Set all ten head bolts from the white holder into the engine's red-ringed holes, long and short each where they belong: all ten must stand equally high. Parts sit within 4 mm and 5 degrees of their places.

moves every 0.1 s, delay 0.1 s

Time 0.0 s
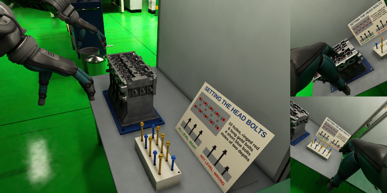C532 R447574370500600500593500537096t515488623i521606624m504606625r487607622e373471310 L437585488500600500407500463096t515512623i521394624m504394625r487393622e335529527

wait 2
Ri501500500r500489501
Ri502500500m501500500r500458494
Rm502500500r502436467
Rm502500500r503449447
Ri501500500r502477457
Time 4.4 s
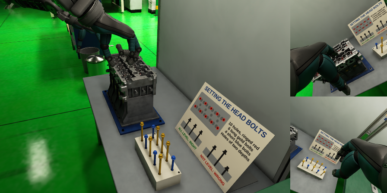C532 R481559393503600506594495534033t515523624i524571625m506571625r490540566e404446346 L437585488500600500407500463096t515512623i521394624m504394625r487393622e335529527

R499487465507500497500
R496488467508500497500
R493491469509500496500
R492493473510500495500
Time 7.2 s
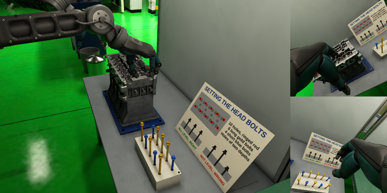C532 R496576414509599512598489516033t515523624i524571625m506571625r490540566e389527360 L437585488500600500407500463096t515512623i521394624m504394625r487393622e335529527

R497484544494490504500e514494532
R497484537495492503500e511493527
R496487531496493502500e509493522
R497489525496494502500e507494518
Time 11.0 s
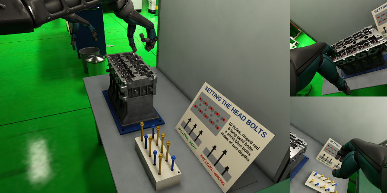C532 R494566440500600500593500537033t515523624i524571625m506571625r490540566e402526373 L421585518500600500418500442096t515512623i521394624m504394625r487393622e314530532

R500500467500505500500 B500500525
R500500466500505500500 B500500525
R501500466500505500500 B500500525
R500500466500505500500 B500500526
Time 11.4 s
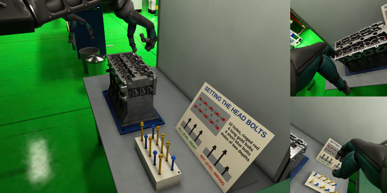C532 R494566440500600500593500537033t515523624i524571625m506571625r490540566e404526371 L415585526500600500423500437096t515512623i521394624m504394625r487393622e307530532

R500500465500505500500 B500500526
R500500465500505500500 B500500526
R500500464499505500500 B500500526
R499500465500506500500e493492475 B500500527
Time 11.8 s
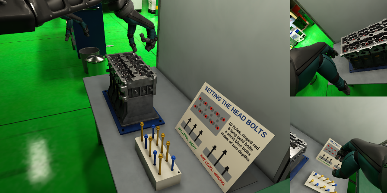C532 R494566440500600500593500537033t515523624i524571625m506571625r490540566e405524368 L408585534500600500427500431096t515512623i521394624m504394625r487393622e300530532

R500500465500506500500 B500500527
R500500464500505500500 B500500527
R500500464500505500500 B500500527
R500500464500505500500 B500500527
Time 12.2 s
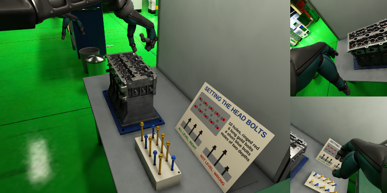C532 R494566440500600500593500537033t515523624i524571625m506571625r490540566e407521366 L401585541500600500432500426096t515512623i521394624m504394625r487393622e293529532

R500501465500505501500 B500500527
R500500465500505500500 B500500526
R500500466500506500500 B500500526
R500500466499506500500e489493480 B500500526
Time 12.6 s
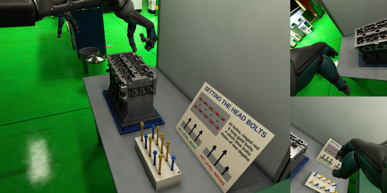C532 R494566441500600501593500537033t515523624i524571625m506571625r490540566e408519365 L392585549500600500439500421096t515512623i521394624m504394625r487393622e285529531

R500500466499505500500 B500500526
R501500466500505500500 B500500525
R500501467500505500500 B500500525
R500500468500505500500 B500500525
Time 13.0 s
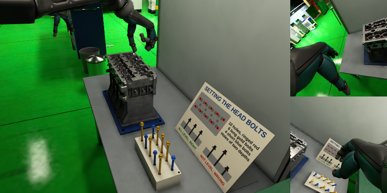C532 R494566441500600500593500537033t515523624i524571625m506571625r490540566e409517365 L383585555500600500445500417096t515512623i521394624m504394625r487393622e278529529

R500500468500504500500 B500500524
R500500469500504500500 B500500523
R500500470500505500500e488498486 B500500522
R500500471500505500500 B500500522
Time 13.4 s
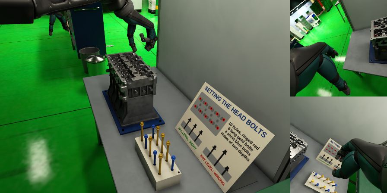C532 R494566441500600500593500537033t515523624i524571625m506571625r490540566e407517366 L375585560500600500451500413096t515512623i521394624m504394625r487393622e272529527

R500500471500504500500 B500500522
R500500472499504500500 B500500521
R501500474499504500500 B500500520
R501500475500504500500 B500500519
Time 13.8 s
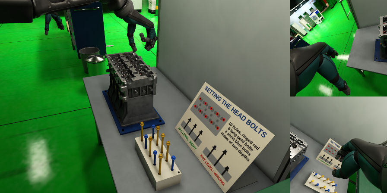C532 R494566441500600500593500537033t515523624i524571625m506571625r490540566e407517367 L367585564500600500456500410096t515512623i521394624m504394625r487393622e266529525

R500500476500504500500 B500500518
R500500476500504500500 B500500517
R500500478500503500500 B500500517
R500501480500503501500 B500500516
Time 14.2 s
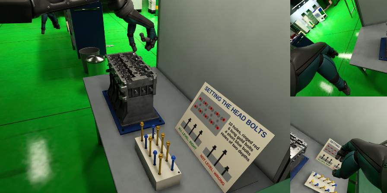C532 R494566441500600500593500537033t515523624i524571625m506571625r490540566e405517369 L360585567500600500461500408096t515512623i521394624m504394625r487393622e262529523

R500500481500503500500 B500500515
R501500482500503500500 B500500513
R500500483500502500500e494496492 B500500512
R501500485500502500500 B500500512
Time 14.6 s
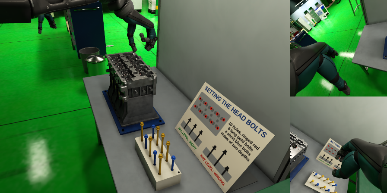C532 R494566441500600500593500537033t515523624i524571625m506571625r490540566e404518370 L355585570500600500464500407096t515512623i521394624m504394625r487393622e258529522

R500500486499502500500 B500500511
R500500488500502500500 B500500510
R500500489500502500500 B500500508
R500500490 B500500507
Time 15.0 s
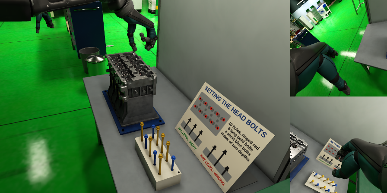C532 R494566441500600500593500537033t515523624i524571625m506571625r490540566e404517371 L351585571500600500467500406096t515512623i521394624m504394625r487393622e255529520

R500500492500501500500 B500500506
R501500494500501500500 B500500505
R500500496 B500500504
R500500497
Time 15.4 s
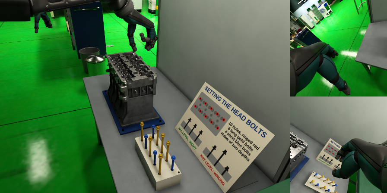C532 R494566441500600500593500537033t515523624i524571625m506571625r490540566e403517371 L349585572500600500469500405096t515512623i521394624m504394625r487393622e254529519

R500500498
hold
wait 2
R500501500 L500501500
R500504500e500504500 L500504500e500504500
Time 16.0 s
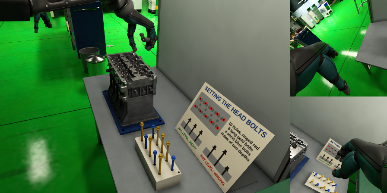C532 R494566441500600500593500538033t515523624i524571625m506571625r490540566e403517371 L348585572500600500469500405096t515512623i521394624m504394625r487393622e254529519

R500508500e500509500 L500509500e500509500
R500513500e500514500 L500513500e500514500
R500517500e500518500 L500517500e500518500
R500522500e500521500 L500521500e500521500
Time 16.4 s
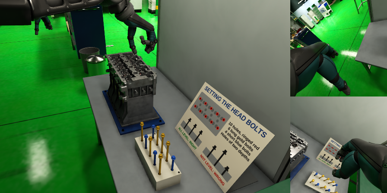C532 R494569441500600500593500538033t515523624i524571625m506571625r490540566e403520371 L348588572500600500469500405096t515512623i521394624m504394625r487393622e254533519

R500526500e500523500 L500526500e500523499
R500527500e499524501 L500528500e501523499
R500526500e499523501 L500526500e500523499
R500523500e500522500 L500523500e500522500
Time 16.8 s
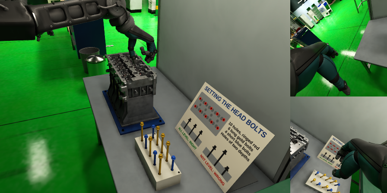C532 R494578441500600500593500538033t515523624i524571625m506571625r490540566e403529372 L348596572500600500469500405096t515512623i521394624m504394625r487393622e254542519

R500521500e500522500 L500521500e500522500
R500520500e500522500 L500520500e499522500
R500521500e500522500 L499521500e499522500
R500522500e500522500 L500523500e500522500
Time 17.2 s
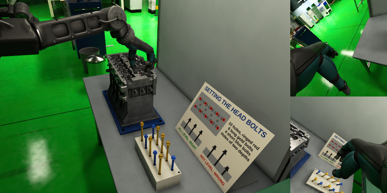C532 R494587441500600500593500538033t515523624i524571625m506571625r490540566e403538372 L348606572500600500469500405096t515512623i521394624m504394625r487393622e254551519

R500522500e500522500 L500522500e500522500
R500523500e500522500 L500522500e500522500
R500522500e500522500 L500521500e500522500
R500521500e500522500 L500521500e500522500
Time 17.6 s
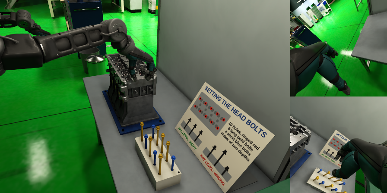C532 R494598441500600500593500538033t515523624i524571625m506571625r490540566e403547372 L348616572500600500469500405096t515512623i521394624m504394625r487393622e254560519

R500521500e500522500 L500522500e500522500
R500521500e500522500 L500522500e500522500
R500522500e500522500 L500523500e500522500
R500521500e500522500 L500521500e500522500
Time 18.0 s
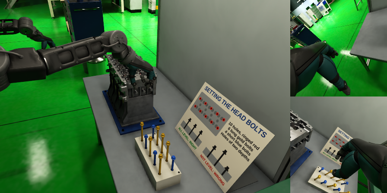C532 R494605441500600500593500538033t515523624i524571625m506571625r490540566e403556372 L348624572500600500469500405096t515512623i521394624m504394625r487393622e254569519

R500522500e500522500 L500521500e500522500
R500522500e500522500 L500522500e500522500
R500522500e500522500 L500522500e500522500
R500521500e500521500 L500521500e500522500
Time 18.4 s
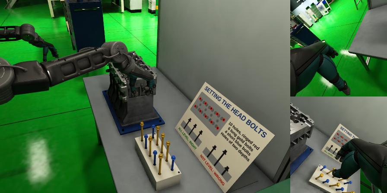C532 R494614441500600500593500538033t515523624i524571625m506571625r490540566e403565372 L348633572500600500469500405096t515512623i521394624m504394625r487393622e254578519

R500521500e500521500 L500521500e500521500
R500521500e500521500 L500521500e500521501
R500521500e500522500 L500521500e500521501
R500522500e500522500 L500521500e500522500
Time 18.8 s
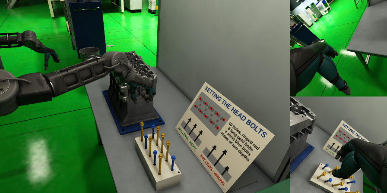C532 R494624441500600500593500538033t515523624i524571625m506571625r490540566e403574372 L348643572500600500469500405096t515512623i521394624m504394625r487393622e254586519

R500522501e500522500 L500522500e500522500
R500520500e501521500 L500520500e500522500
R500515500e501520499 L500516500e499521502
R500511500e501515499 L500511500e499515501
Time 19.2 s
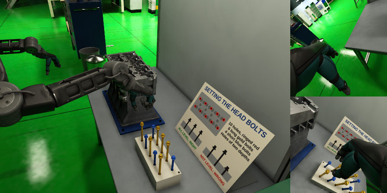C532 R494633441500600500593500538033t515523624i524571625m506571625r490540566e403583372 L348652572500600500469500405096t515512623i521394624m504394625r487393622e254595519

R500507500e500508500 L500507500e500508501
hold
hold
L500500500
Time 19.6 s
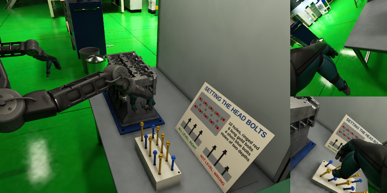C532 R494636441500600500593500538033t515523624i524571625m506571625r490540566e403587371 L348655572500600500469500405096t515512623i521394624m504394625r487393622e254599519

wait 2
R500503500t500504500i500498500m500498500
R500506500t501516496i499492498m500493497r500500498
R500510500t500506499i500497499m500497499r500500499
R501514500t501517495i499491498m500491497r500500498
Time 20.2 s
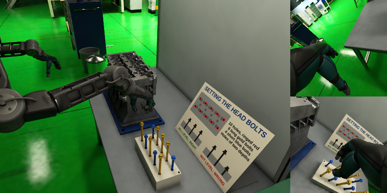C532 R494637441500600500593500538025t515528624i523568625m506568625r490540566e403587372 L348654572500600500469500405096t515512623i521394624m504394625r487393622e254599519

R501517499t500499501i500500501m500500501r500500501
R500520499t501512497i499494499m500494499r500500499
R500521499t499489503i501504501m500503502r500500502
R501520499i501503501r500500501
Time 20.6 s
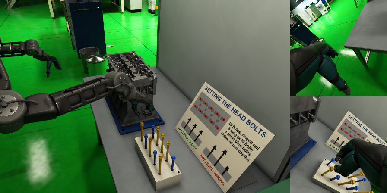C532 R494643441500600500593500538011t516538622i523563624m506563624r490540565e402589373 L348654572500600500469500405096t515512623i521394624m504394625r487393622e254599519

R501518499
R501516499500501500500
R500512499
R500507499
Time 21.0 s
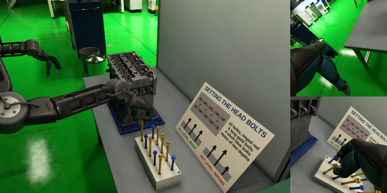C532 R494651441500600500593500537023t515528624i524566625m506565625r490540566e402591375 L348655572500600500469500405096t515512623i521394624m504394625r487393622e254599519

R500503500
hold
hold
hold
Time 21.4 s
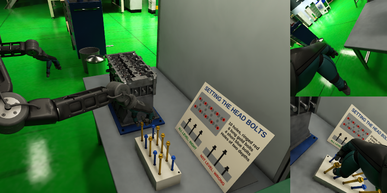C532 R494653440500600500593500537023t515528624i524566625m506565625r490540566e402591375 L348655572500600500469500405096t515512623i521394624m504394625r487393622e254599519

R498498500t500505500i500495500m500496500
R497497500
Rt500505500i500495500m500496500
Rt500504500i500495500m500496500
Rt500503500i500495500m500496500
